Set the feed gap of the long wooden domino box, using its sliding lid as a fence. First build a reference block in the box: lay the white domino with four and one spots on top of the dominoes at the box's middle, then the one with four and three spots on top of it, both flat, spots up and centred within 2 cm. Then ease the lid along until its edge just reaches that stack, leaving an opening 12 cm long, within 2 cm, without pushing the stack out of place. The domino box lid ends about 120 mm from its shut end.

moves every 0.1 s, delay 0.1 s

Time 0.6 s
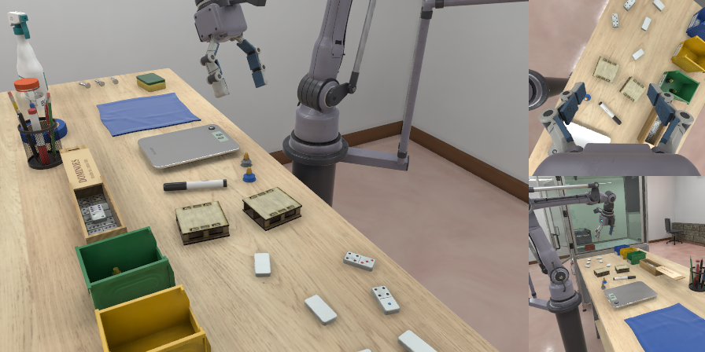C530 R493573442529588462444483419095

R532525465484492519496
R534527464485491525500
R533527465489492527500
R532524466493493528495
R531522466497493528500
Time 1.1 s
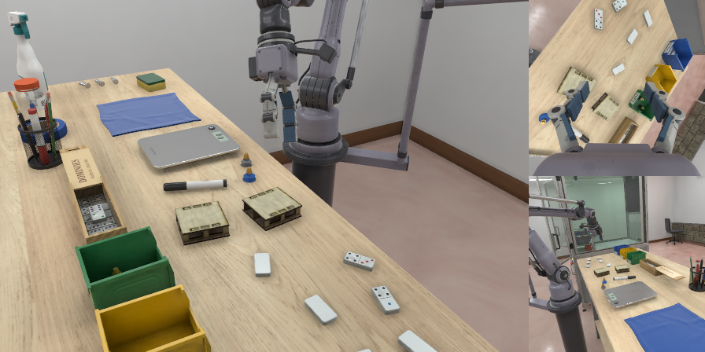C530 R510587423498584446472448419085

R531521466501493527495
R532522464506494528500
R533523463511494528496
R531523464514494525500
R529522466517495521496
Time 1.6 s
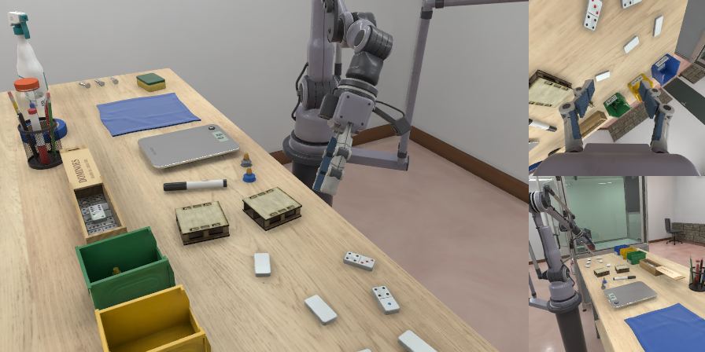C530 R528599404462581455509455411076

R528521467520495518500
R527521468522495515500
R526521468521496512500
R526522468518497508500
R522519473512498504500
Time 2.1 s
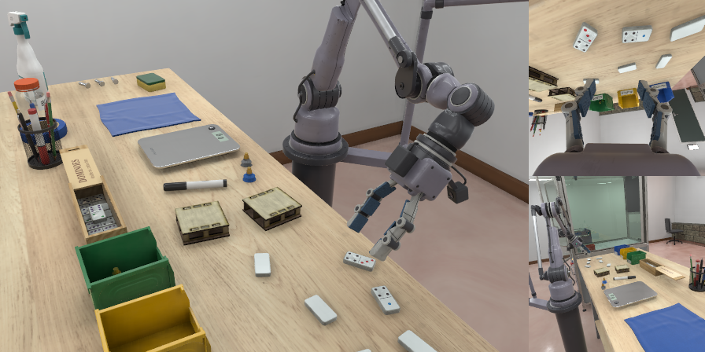C530 R542611387442580481524495403072

R515513481506499501500
R508507490
R503502496
hold
hold
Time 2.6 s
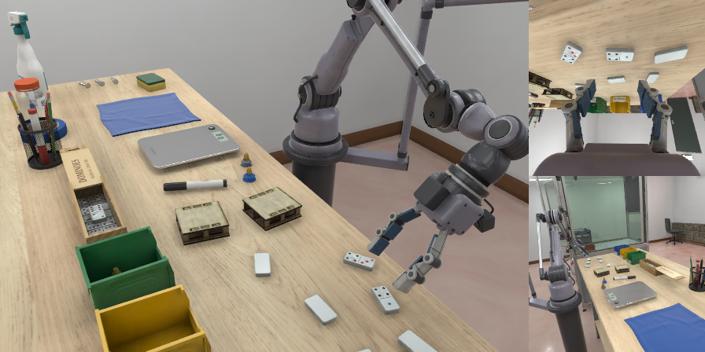C530 R546615382442580485525500403072

hold
R500509499500500500503
R501518498500500500495
R501524497
R501526498500499500492
R500521499
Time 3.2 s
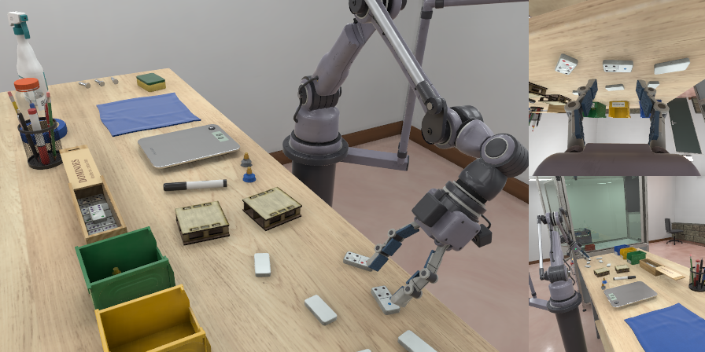C530 R547624381442580485525500403066

R500513500500500500500
R500506500
hold
hold
R500500500500500500474
hold
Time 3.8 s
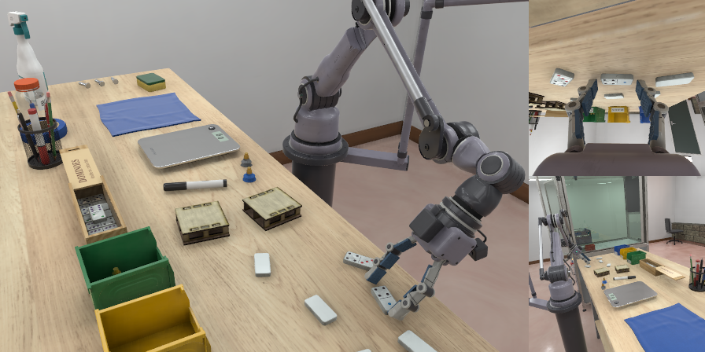C530 R547628381442580485525500403066

hold
hold
hold
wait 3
R498490501
R497481501
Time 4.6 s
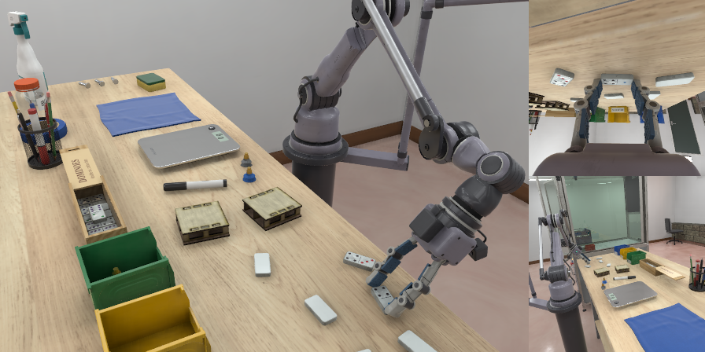C530 R546626381442580485525500403050

R496477502
R496478502
R497486501
hold
hold
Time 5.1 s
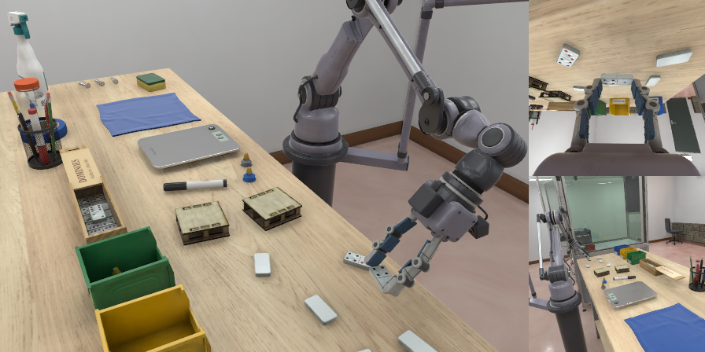C530 R545617381442580485525500403050

hold
R494495502
R487490505
R474484510
R462479515500499500500
R453481519500497500500
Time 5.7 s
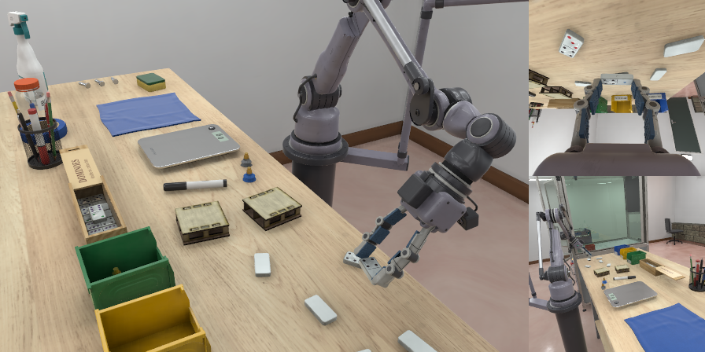C530 R537612384442580485525500403050

R448485521500497500500
R444489522500497500500
R444492523500496500500
R444494523500496501500
R444494523500497501500
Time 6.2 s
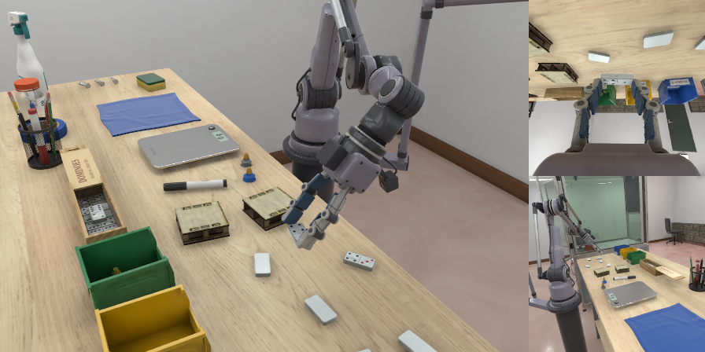C530 R508605396444580481532500405050

R444494523500497501500
R444494522500497500500
R444495522500497500500
R444494523500496501500
R444494523500496501500
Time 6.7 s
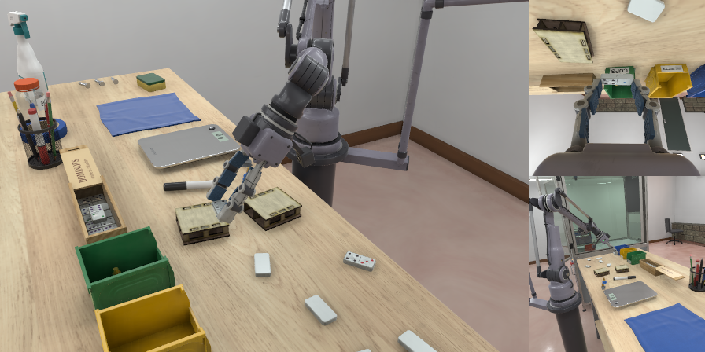C530 R477603408445580477538500407050

R444494522500497500500
R444494522500497500500
R444494523500497501500
R444494523500497501500
R444495522500497501500
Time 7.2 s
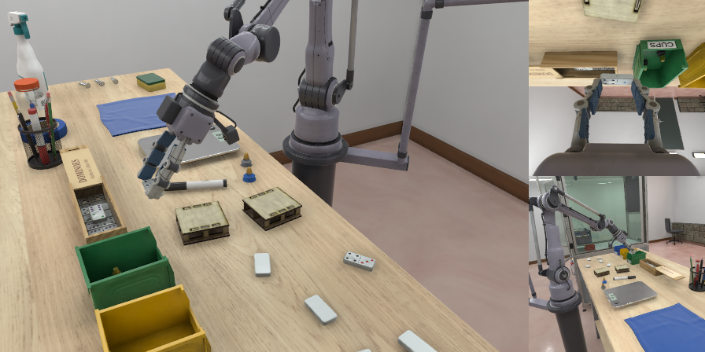C530 R447599420446580474544500410050

R447495521500497501500
R453495519
R466496514500499500500
R479498508
R490499504
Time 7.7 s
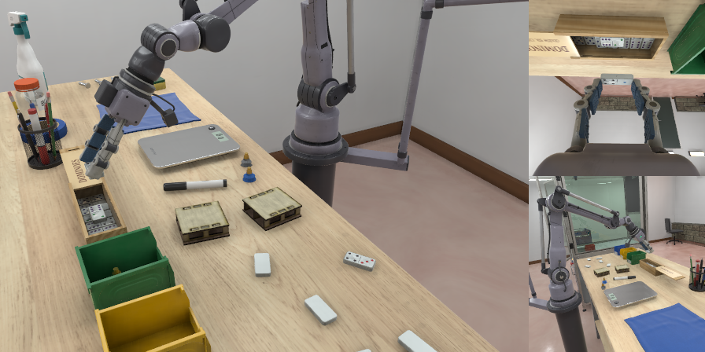C530 R423597430447580471547500412050

hold
hold
hold
hold
R500506500
R500514500
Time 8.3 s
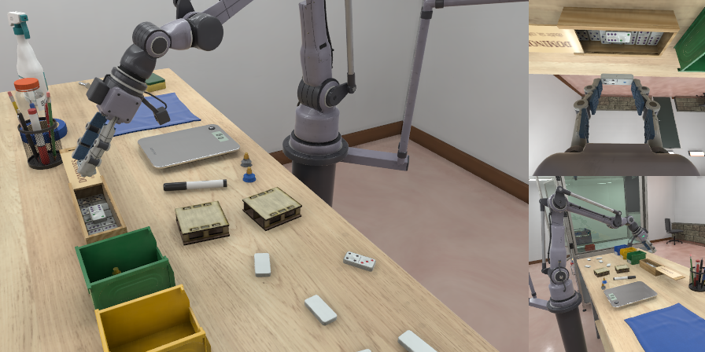C530 R421598430447580471547500412050

R501525499
R501535499
R500537500
R500533500
R501524500
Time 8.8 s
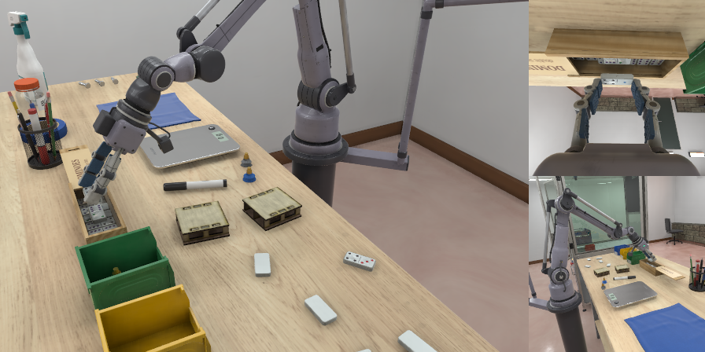C530 R421615430447580471547500412050

R501515500
R500509500
R500507500500499500518
hold
hold
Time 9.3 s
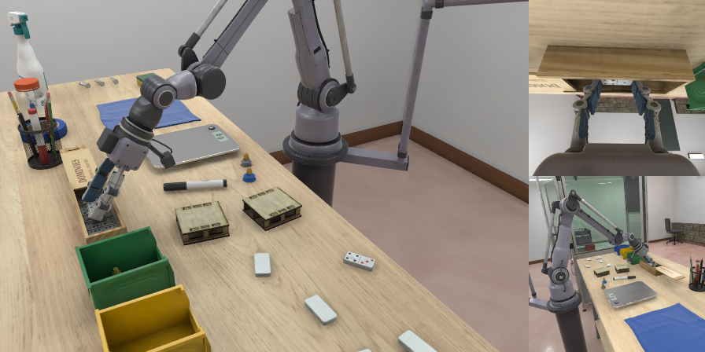C530 R422620430447580471548500412068

hold
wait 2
R500493500
R502485500
R514478497
R529474493500498500500
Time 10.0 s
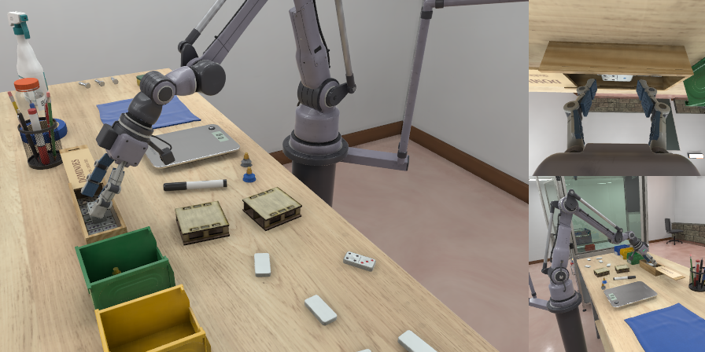C530 R422615430447580471548500412068

R543480490500494500500
R552489489500490500500
R556496488500488500500
R557499487500487500504
R557500487500487500500
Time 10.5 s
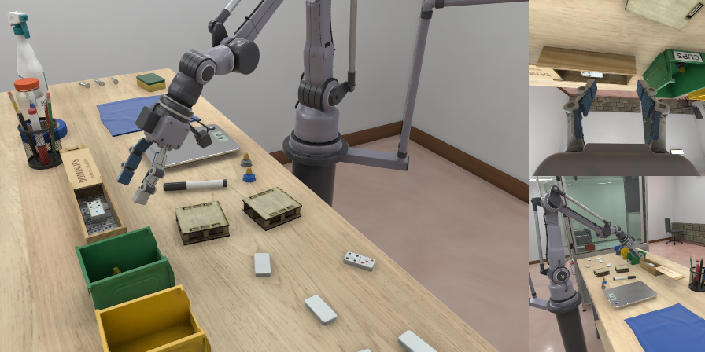C530 R448608425452580464561500420068

R557500487500487500500
R557501487500487499500
R557501487500487499500
R557500487500487499500
R557500487500487500500
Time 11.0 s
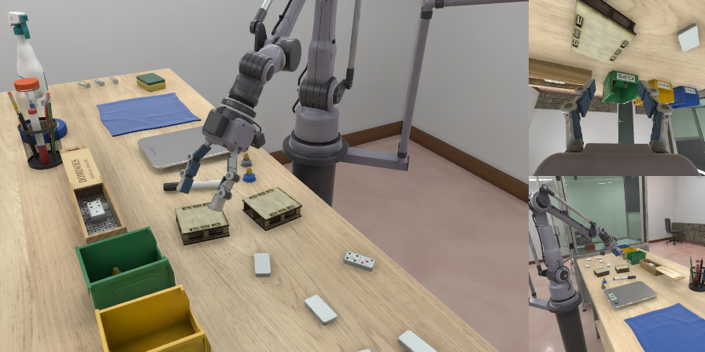C530 R479608418462580454578501437072

R557500487500487500503
R557501486499487499500
R557502486500491499496
R558503486500495499500
R558505486
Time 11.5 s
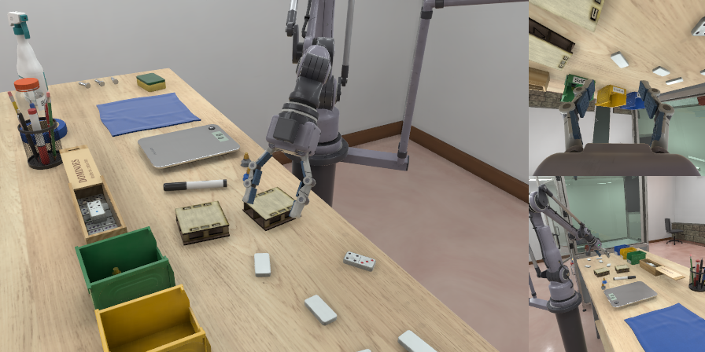C530 R510608411471580447588501453075

R556509487500499499506
R552513487
R545516489
R532514492
R519510496
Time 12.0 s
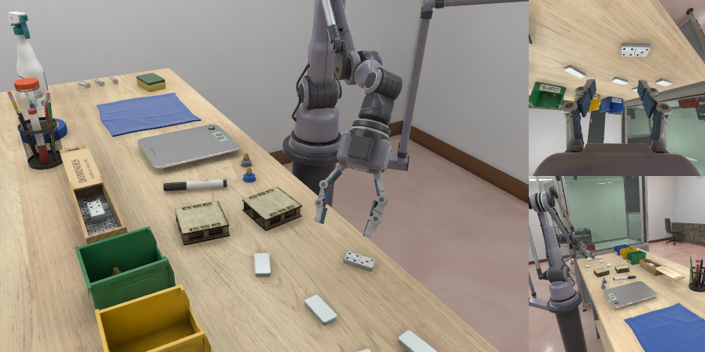C530 R537615405472580447589500454071

R509505498
hold
hold
hold
R500507500500500500503
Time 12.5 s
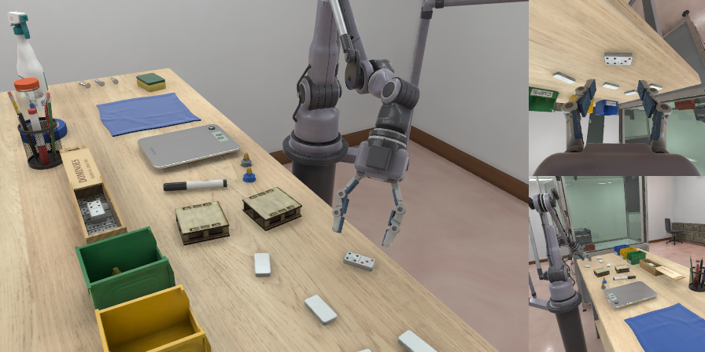C530 R540616404473580447589500454071

R501515499500499500496
R501520498
R501522499500500500492
R500518500500500500500
R500511500
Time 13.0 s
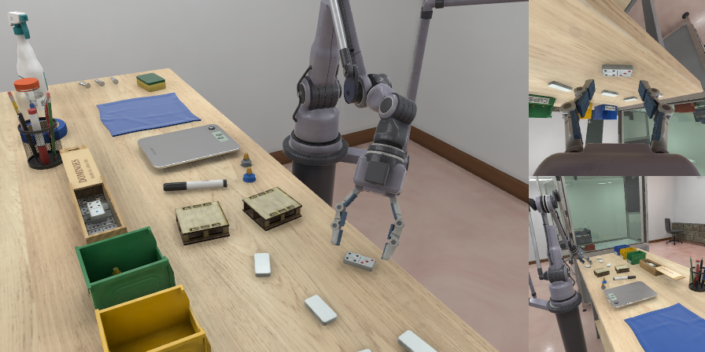C530 R541625403473580446589500455072

R500505500
hold
hold
R500500500500500500474
hold
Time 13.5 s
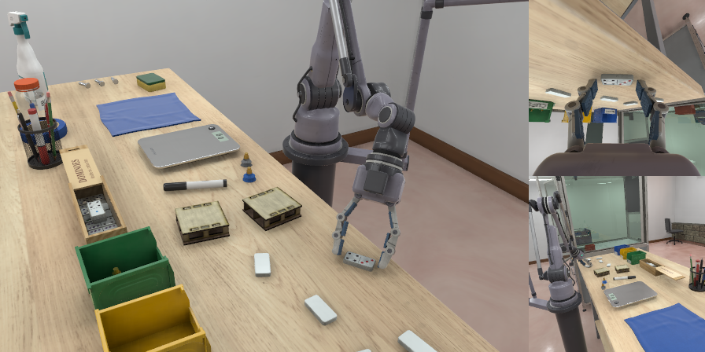C530 R541627404473580446589500455063

hold
hold
hold
hold
R498491501
R496481501
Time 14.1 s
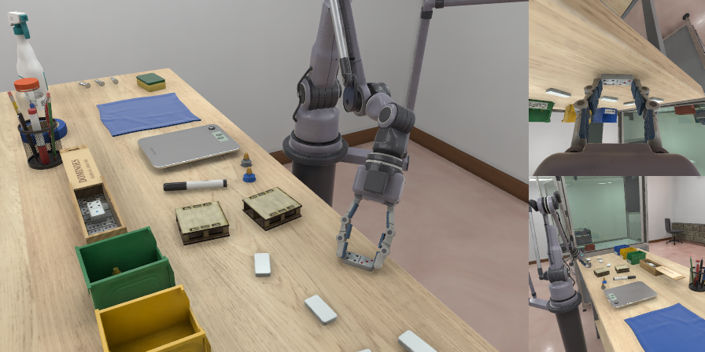C530 R540626404473580446589500455050

R495477501
R496478501
R498486501
hold
hold
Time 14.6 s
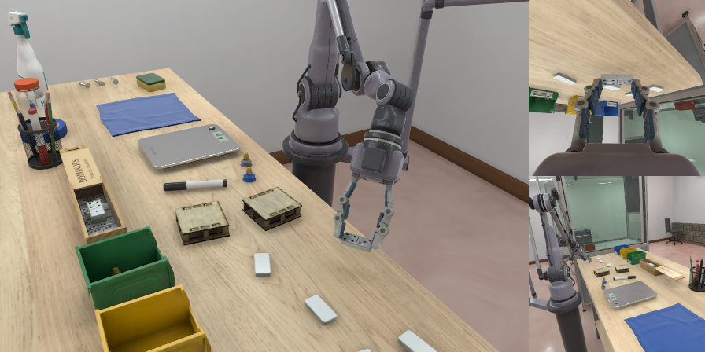C530 R539617404473580446589500455050

hold
R494495501
R487490503
R474484507500502500500
R461481510500504500500
R451483512500507500500
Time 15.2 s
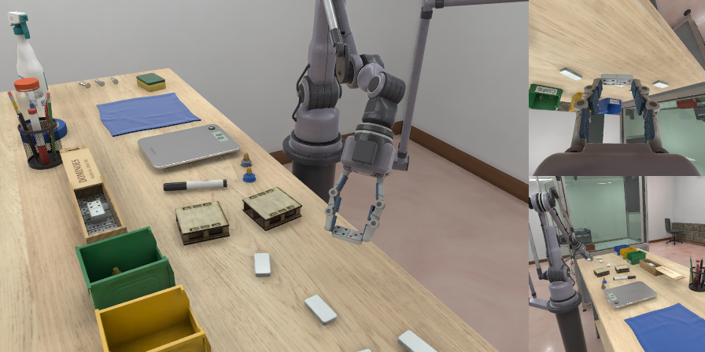C530 R531612406472580447589500454050

R445488514500509501500
R443492515500510501500
R442495515499511501500
R442497514500511501500
R442499514500511501500
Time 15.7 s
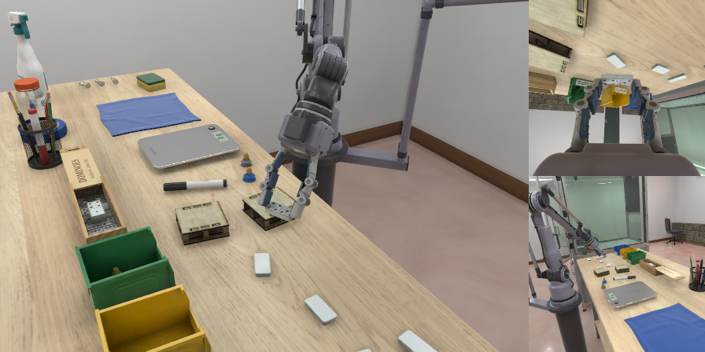C530 R501607414464580452579499439050

R442499514500511501500
R442499514500511501500
R442498514500511500500
R442498514500511500500
R442498514500510501500
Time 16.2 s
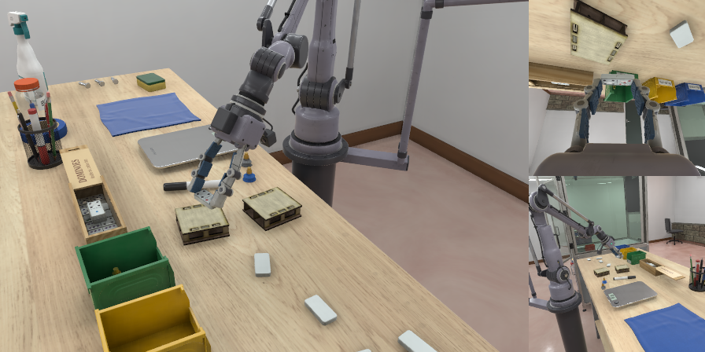C530 R470606421456580460566499425050

R441499514500510501500
R441499514501511501500
R442498513501511501500
R446498513500508500500
R451499512500505500500
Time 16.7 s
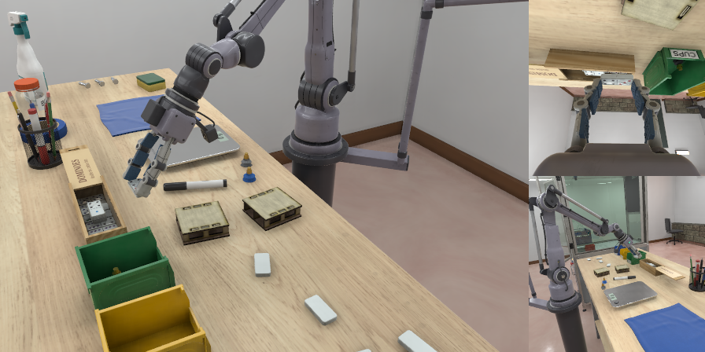C530 R438605429448580469551500414050

R464499509500503501500
R478499505
R490500502
hold
hold
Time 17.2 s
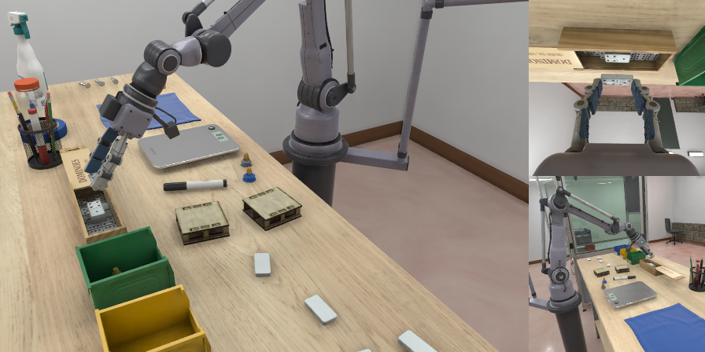C530 R424605432447580471548500412050

hold
hold
R498505499
R495511497
R493519496
R493525496500501500500
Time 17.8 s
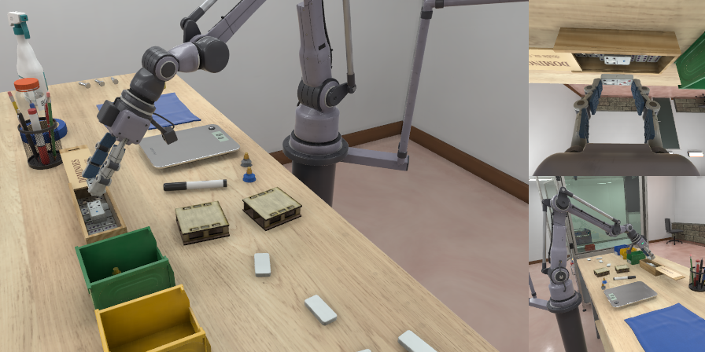C530 R423610431447580471548500412050

R496521498
R499514499
R500509500
R500507500500500499518
R500504500
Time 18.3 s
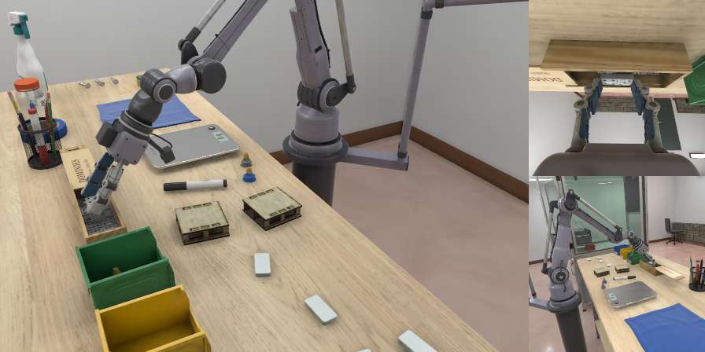C530 R422617430447580471547500412052

hold
hold
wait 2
R501493501
R500486503
R496480514
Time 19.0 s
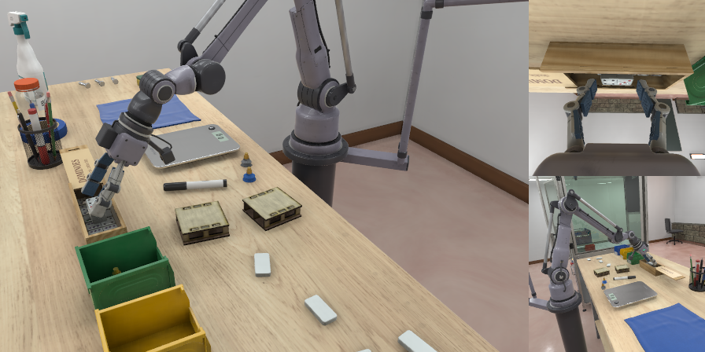C530 R422616431447580471547499412068

R489479527500502501481
R483486540500506501500
R478496548500510501464
R475500551500512501500
R475501551500513501482
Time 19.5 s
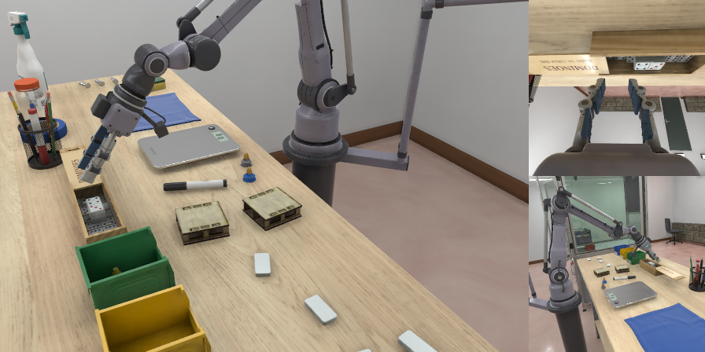C530 R414609449444579477538500407032

R475501551500513501500
R475501551500513501479
R475501551500514501500
R475501551500514501500
R475502551500512501500
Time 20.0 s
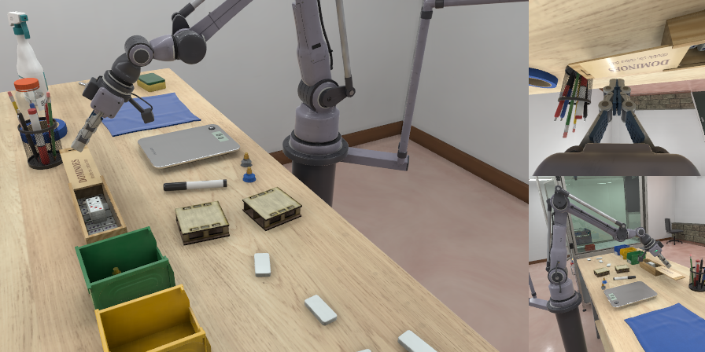C530 R400609477439579491514499401000

R477504548501511501500
R482514537501507501500
R488523525
R494521512
R499515503
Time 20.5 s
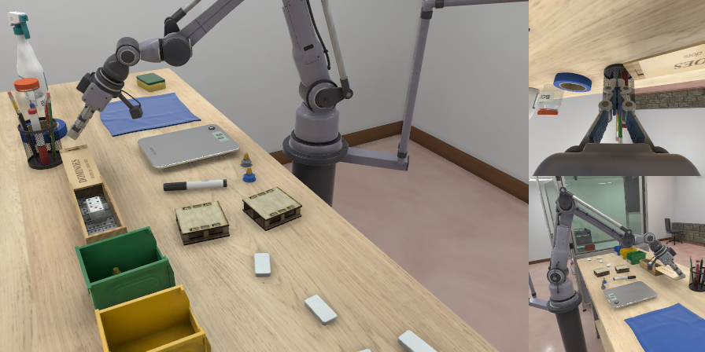C530 R390616497437578499501500400000

R501508499
hold
hold
R500500500
R500500499
R503500495
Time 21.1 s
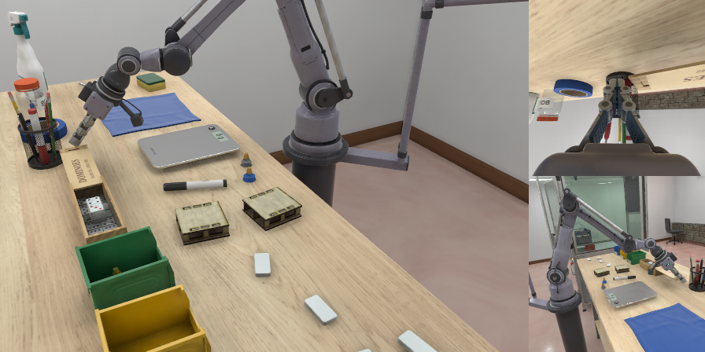C530 R390619497437578499501500400000

R506500489
R508500485
R509500483
R509500482
R509500483
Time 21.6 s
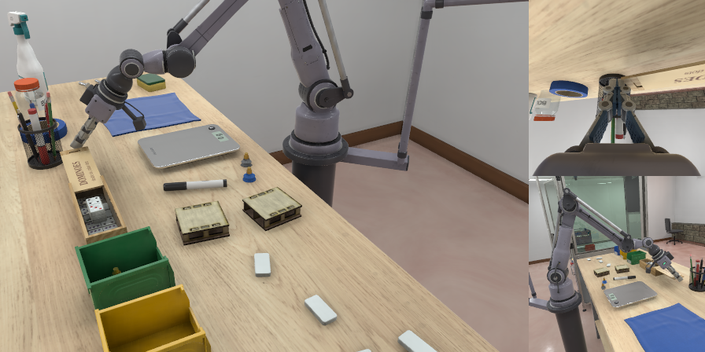C530 R394619490437578499501500400000

R507500487
R505500491
R504500493
R503500494
hold
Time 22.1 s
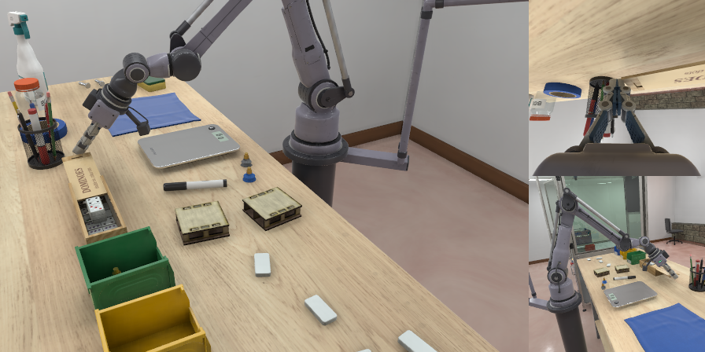C530 R397619484437578499501500400000

hold
hold
R502494502
R506485505500501500527
R516473506
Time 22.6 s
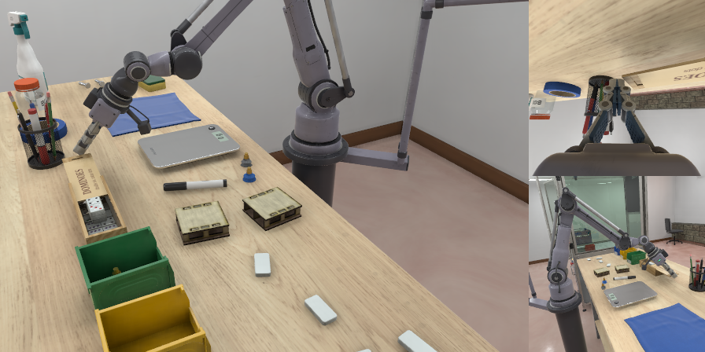C530 R399616485437578500501500400001

R524463504500500500540
R529458503500500500540
R529459502500500500540
R522469502500500500540
R513481501500500501530
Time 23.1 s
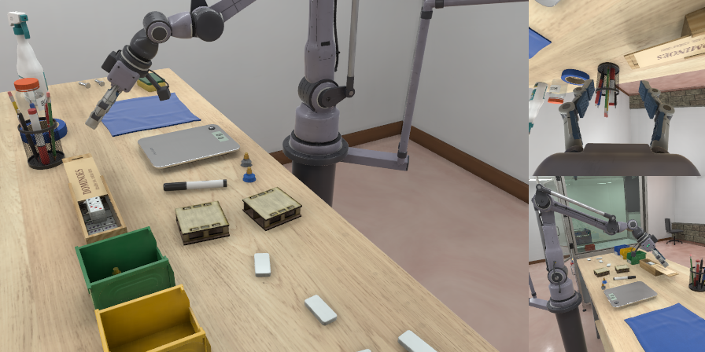C530 R412596486438578500500500400093

R506491500
hold
hold
hold
hold
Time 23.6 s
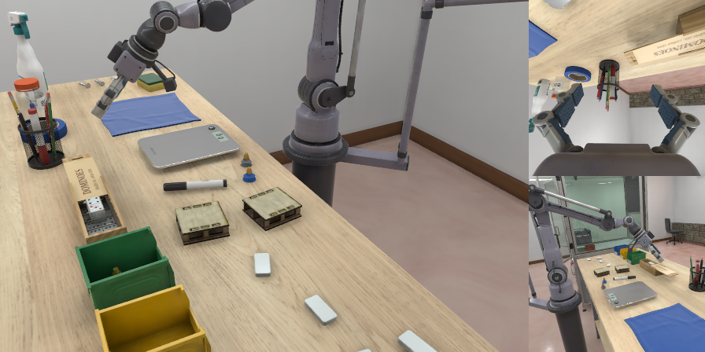C530 R413594486437578500501500400106

hold
hold
hold
hold
hold
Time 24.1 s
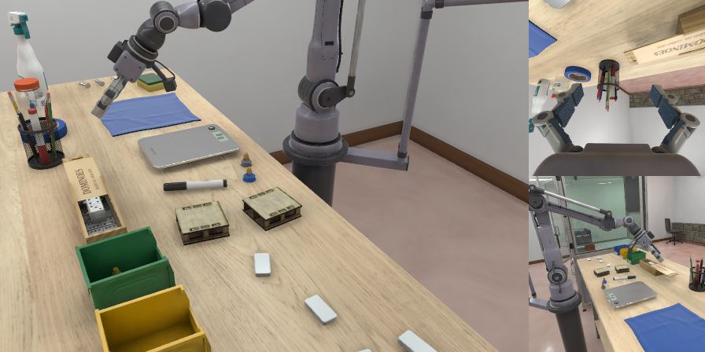C530 R413594486437578500501500400106

done
